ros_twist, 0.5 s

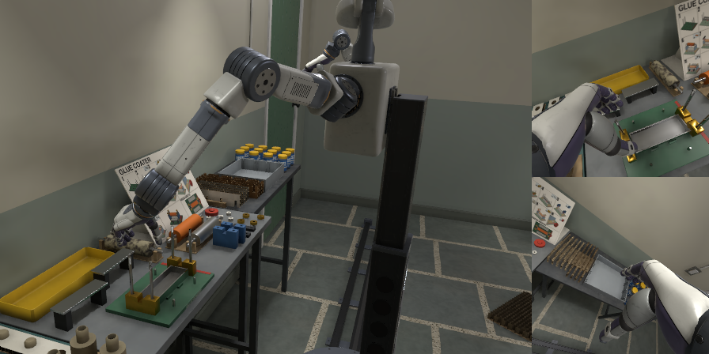R 339 -422 515, 0 0 -100, 100 0 0, 96, tips 15 -12 123, 21 106 124, 4 106 125, -13 107 122, -28 104 102. L 429 615 215, 5 -40 -91, -100 -10 -1, 67, tips 15 -4 125, 21 -86 125, 4 -86 125, -12 -86 122, -27 -84 111. Base. Camera -241 1412 701, 37 -88 -30, -91 -40 4

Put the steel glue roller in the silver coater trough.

right_twist: {linear: {x: 0.001, y: 0.000, z: 0.000}, angular: {x: 0.00, y: 0.00, z: 0.00}}
right_gripper: {position: 0.096}
right_thumb: {thumb_x: 0.000, thumb_y: 0.000, thumb_z: 0.000}
right_index: {index_x: 0.000, index_y: 0.000, index_z: 0.000}
right_middle: {middle_x: 0.000, middle_y: 0.000, middle_z: 0.000}
right_ring: {ring_x: 0.000, ring_y: 0.000, ring_z: 0.000}
right_little: {little_x: 0.000, little_y: 0.000, little_z: 0.000}
left_twist: {linear: {x: 0.034, y: -0.196, z: 0.014}, angular: {x: 0.29, y: -0.02, z: 0.01}}
left_gripper: {position: 0.049}
left_thumb: {thumb_x: 0.001, thumb_y: -0.030, thumb_z: -0.002}
left_index: {index_x: 0.000, index_y: 0.017, index_z: -0.001}
left_middle: {middle_x: 0.000, middle_y: 0.011, middle_z: -0.001}
left_ring: {ring_x: 0.000, ring_y: 0.005, ring_z: 0.000}
left_little: {little_x: 0.001, little_y: 0.002, little_z: 0.000}
cmd_vel: {linear: {x: 0.000, y: 0.000}, angular: {z: 0.000}}
